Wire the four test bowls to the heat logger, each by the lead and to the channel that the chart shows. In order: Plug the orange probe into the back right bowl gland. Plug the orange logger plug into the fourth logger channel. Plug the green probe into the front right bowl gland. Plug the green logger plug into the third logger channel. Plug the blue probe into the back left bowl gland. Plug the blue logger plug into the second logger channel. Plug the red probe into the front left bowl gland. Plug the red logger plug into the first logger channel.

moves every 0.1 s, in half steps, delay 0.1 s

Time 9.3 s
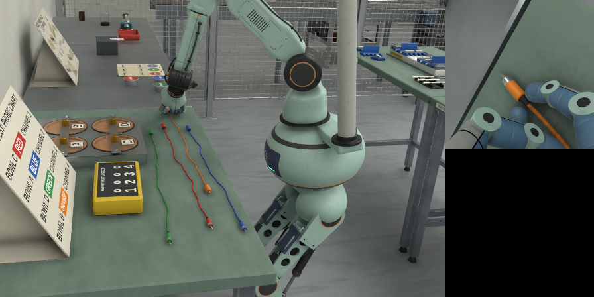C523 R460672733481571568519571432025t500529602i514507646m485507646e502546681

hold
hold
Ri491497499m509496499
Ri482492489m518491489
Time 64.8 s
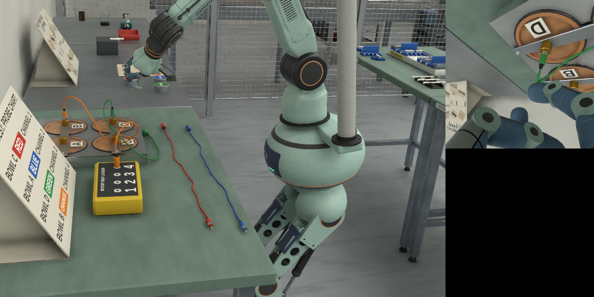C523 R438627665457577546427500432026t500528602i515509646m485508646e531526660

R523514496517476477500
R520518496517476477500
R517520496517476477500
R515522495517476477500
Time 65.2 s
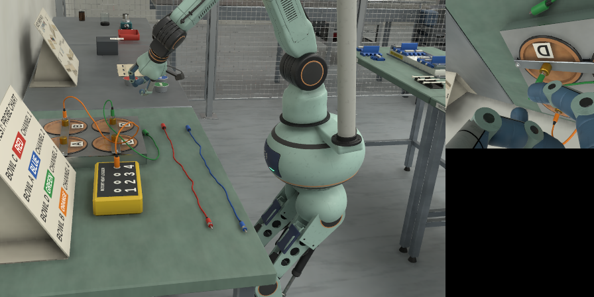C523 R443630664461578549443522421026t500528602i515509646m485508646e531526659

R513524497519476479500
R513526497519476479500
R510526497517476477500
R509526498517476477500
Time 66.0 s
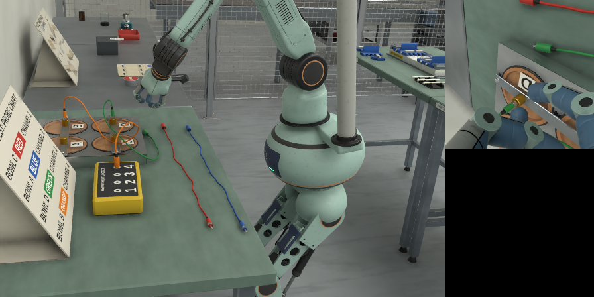C523 R449641663467576557486555418026t500528602i515509646m485508646e525530655

R507526499519476479500
R507528499519476479500
R507528499517476477500
R506528500516476479500
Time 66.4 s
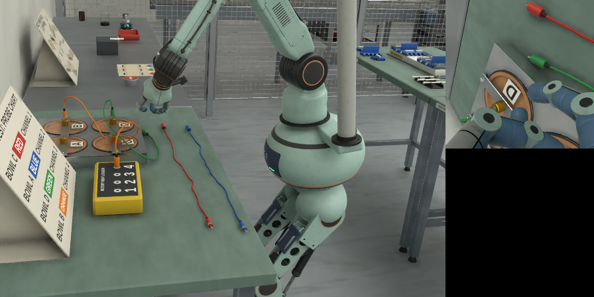C523 R450647663469573561511567426026t500528602i515509646m485508646e520534652

R504526502516478481500
R504526502511482485500
R501530504506490492500
R501532507
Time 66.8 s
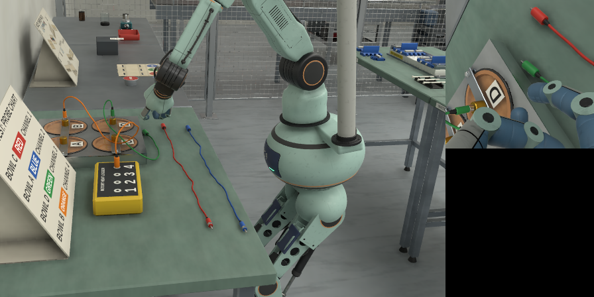C523 R451652664469571563530571436026t500528602i515509646m485508646e517537649

R500522506
hold
hold
hold
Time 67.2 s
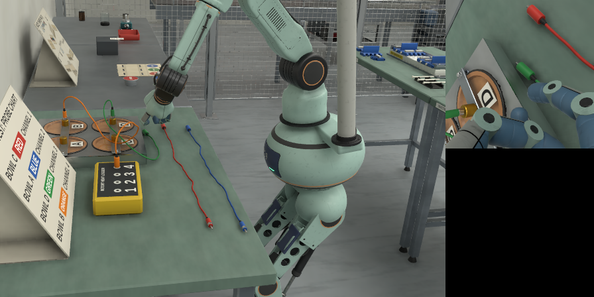C523 R451656665469570564531571437026t500528602i515509646m485508646e514539648

R497506508500494500500
R493512516500486500500
R490518525500478500500
R488524529500470500500
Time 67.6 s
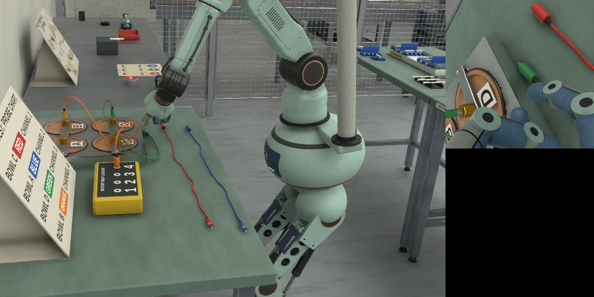C523 R450658667464571561536571439026t500528602i515509646m485508646e514539649

R488530529500468500500
R491534526500468500500
R493530519500474500500
R495526512498480501500
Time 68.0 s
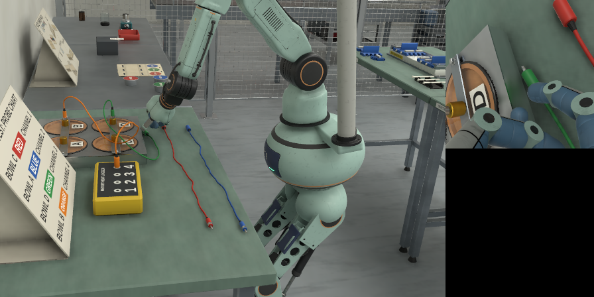C523 R448665672452571552549571449026t500528602i515509646m485508646e511540653

R498528507m499501501
R498528504m497502502
R497520503m499501500
R498512501m499500500
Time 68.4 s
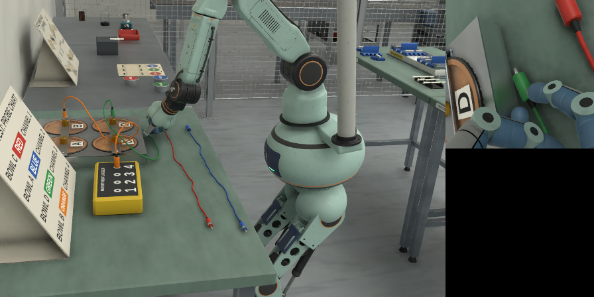C523 R447670674449571548552570451026t500528602i515509646m485509647e508543654

R505506503
R512504505m498500501
R514502507
R514498507m501500500
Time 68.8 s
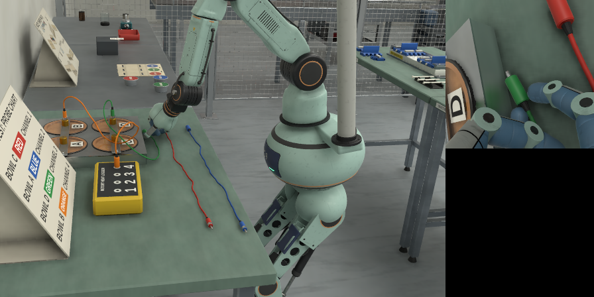C523 R449672674448571548552570451026t500528602i515509646m484508647e507544654

R510480497499502498500
R505460485497506497500
R507458471495510494500
R510470462492512491500
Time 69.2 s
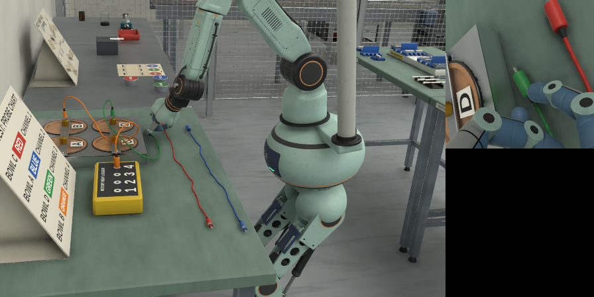C523 R451666673451572548551569449026t500528602i515509646m485509647e511540654

R508484472495508494500
R502494490
hold
hold
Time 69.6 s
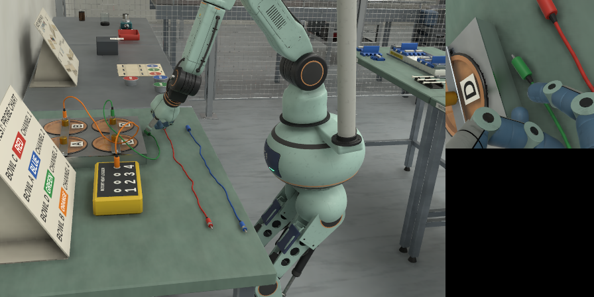C523 R452663668455575548551566444026t500528602i515509646m485509647e515537653

hold
R492506512499506498500
R485512523499512498500
R485522523500516500500
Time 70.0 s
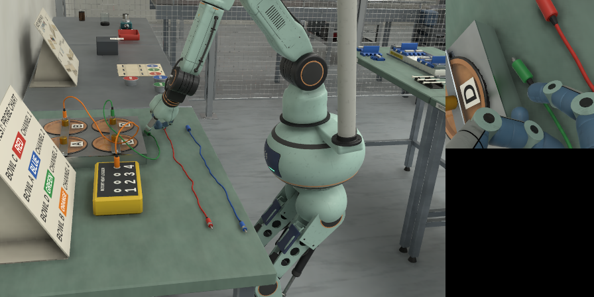C523 R451664670457576549550565443026t500528602i515509646m485509647e514537653

R492530518500514500500
R495530510500508500500
R498526504
R498518501
